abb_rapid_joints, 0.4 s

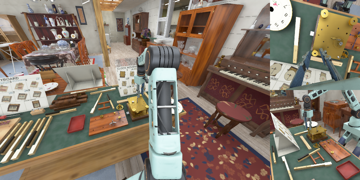R joints 22 33 6 81 -4 67 -40, 560 -169 122, 0 0 -100, -42 91 0, 39. Torso joints 230. Base. Camera 2 103 603, 76 -30 -58, -37 -93 0
MoveAbsJ [21.5,32.5,5.8,81.2,-3.6,66.6,-40.0], vmax, fine, tool0;
g_MoveTo 38.9;
Set_torso [230.1];
Set_base [0.0,0.0,0.0];

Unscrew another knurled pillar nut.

MoveAbsJ [17.5,32.5,-0.3,81.1,0.0,66.6,-13.9], vmax, fine, tool0;
Set_base [-0.2,0.0,0.0];
